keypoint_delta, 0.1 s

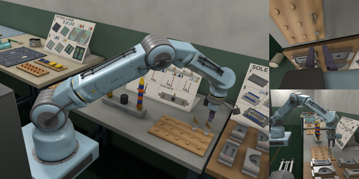R 371 551 804, 0 100 0, 55 0 84, 21. Base. Camera 662, 3 47 88, 100 -7 0

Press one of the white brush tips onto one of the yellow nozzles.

R500500500500500500500500500 B500500500
